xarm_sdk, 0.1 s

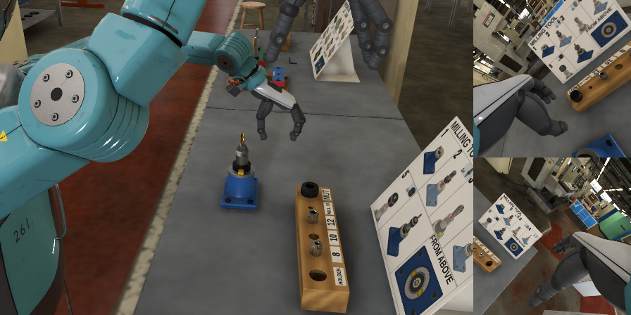R 564 -104 529, 0 0 -100, 100 0 0, 96, tips 15 -12 123, 21 106 124, 4 106 125. L 581 374 195, 5 4 -100, -100 0 -5, 54, tips 15 -13 124, 21 -81 126, 4 -82 125. Base. Camera 450 -661 691, 3 88 -48, 100 -2 3
right.set_servo_cartesian([563.6, -103.9, 529.4, 180.0, 0.1, 90.0])
right.set_gripper_position(850)
right.move_thumb(15.0, -12.0, 123.1)
right.move_index(21.2, 105.6, 124.3)
right.move_middle(4.0, 106.3, 125.3)
left.set_servo_cartesian([581.1, 373.6, 195.4, -177.4, 2.1, -90.0])
left.set_gripper_position(476)
left.move_thumb(15.0, -12.6, 124.4)
left.move_index(21.3, -81.2, 125.6)
left.move_middle(3.8, -81.5, 125.3)
base.move(0.0, 0.0, 0.0)

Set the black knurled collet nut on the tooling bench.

right.set_servo_cartesian([563.7, -103.9, 529.4, 180.0, 0.0, 90.0])
left.set_servo_cartesian([611.0, 361.7, 180.4, -178.2, 1.5, -90.0])
left.set_gripper_position(496)
left.move_thumb(15.0, -11.1, 124.3)
left.move_index(21.2, -82.0, 125.7)
left.move_middle(3.8, -82.1, 125.3)
